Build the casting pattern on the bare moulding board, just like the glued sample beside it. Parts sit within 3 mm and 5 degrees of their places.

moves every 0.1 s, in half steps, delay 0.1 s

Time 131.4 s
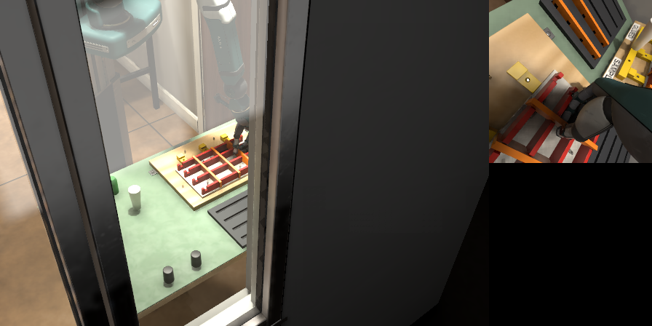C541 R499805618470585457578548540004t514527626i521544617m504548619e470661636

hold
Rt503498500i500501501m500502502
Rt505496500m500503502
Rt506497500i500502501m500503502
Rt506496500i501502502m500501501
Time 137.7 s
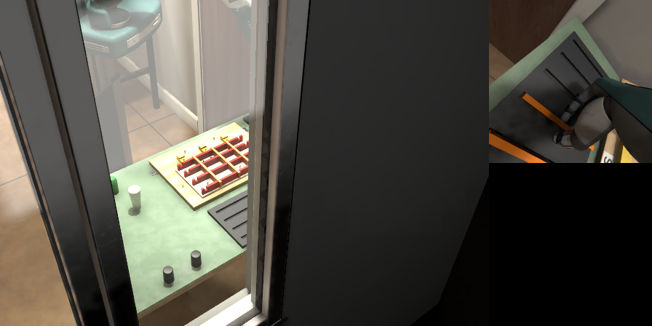C541 R534811670481592466582534545017t515516624i521546621m504550621e480674671

Ri500494495m500497498
Rt500511500i499493494
Rt501517498i499491492m501497499
Rt502524495i500489491m501496498
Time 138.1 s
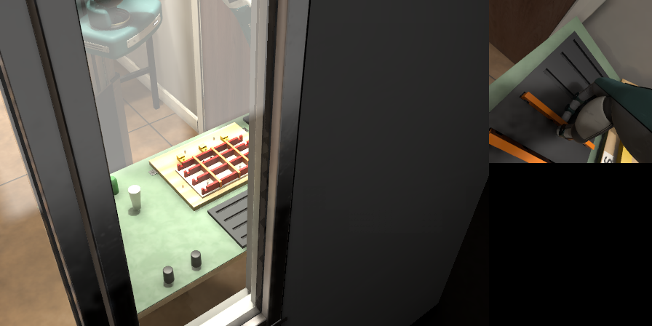C541 R534811670481592466582534545003t514527626i519544617m504548619e480674671

Rt503528493i500487491m500495497
Rt504533489i499487493m500494497
Rt505537485i499488494m500493495
Rt505537484i498489495m500491493
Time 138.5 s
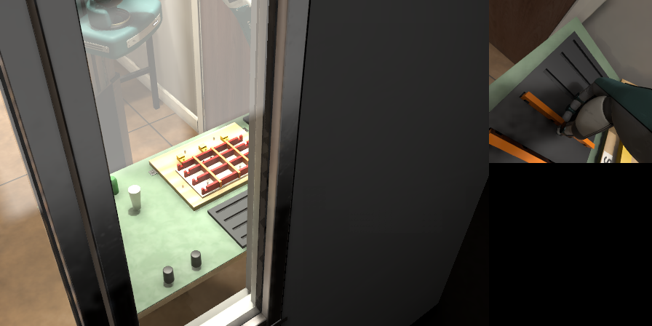C541 R534810670481592466582534545001t514530626i521544617m506548619e480674671

hold
Rt501507497i499495497m499497498
Rt502510496i498492495m499495497
R499500499t501508498i499496498m500496497
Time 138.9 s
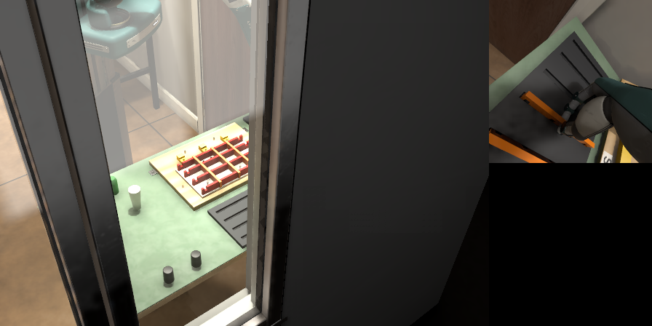C541 R534810670481592466582534545003t514529626i521545618m505548619e480674671

R499482499i500499500
R499458496500502500500t500506499m501498499
R493428487501510501500t499506499
R483412477504518504500t498507499
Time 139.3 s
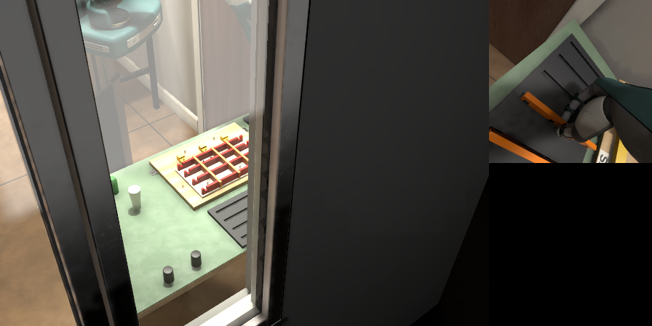C541 R533805669480592467583534545003t514528626i521545618m505547618e478666670

R473422465507530507500
R464444454510540510500
R460468447510546510500
R460484447511548508500
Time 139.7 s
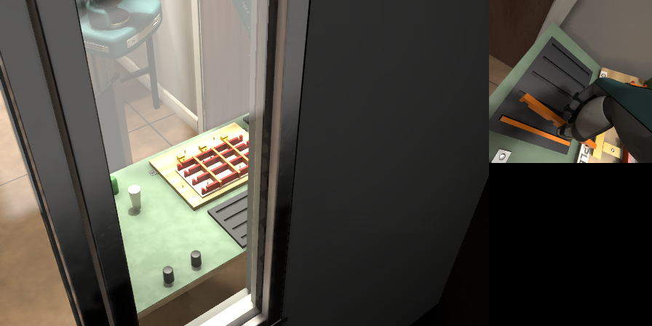C541 R527790662470593478590536526003t513528626i521545618m505547619e474654664

R460494447510548510500
R460498447510546510500
R459500448509546508500
R459500448509546508500
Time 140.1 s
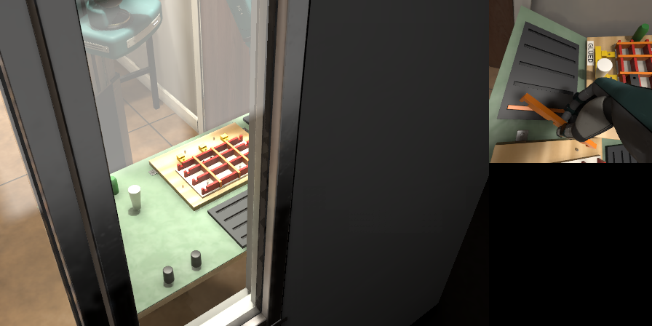C541 R519789653460592495592540500003t513528626i521545618m505547619e472651658

R459500448507546507500
R459502448507546507500
R460502449507546507500
R460502449507546507500
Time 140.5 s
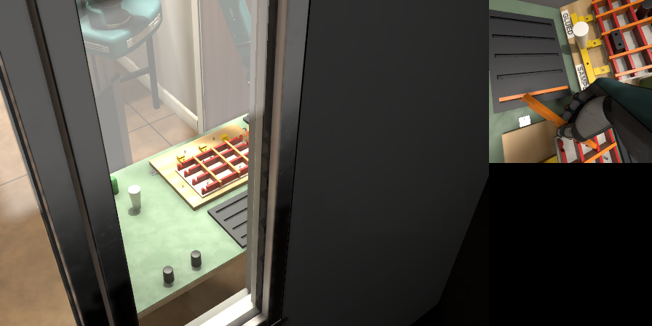C541 R509789642457589518583546469003t513528626i521545618m505547619e469650648

R459500451507546507500
R457500452507546507500
R459500451507546507500
R459500451506548506500
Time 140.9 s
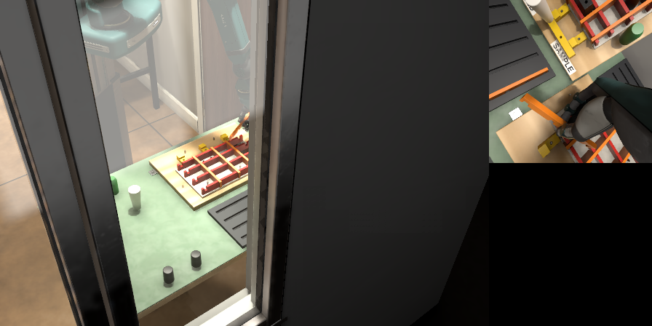C541 R502789634461586534568551448003t513528626i521545618m505547619e467649641

R457502452506548506500
R457502452506546506500
R459500454506546508500
R459500454506546508500
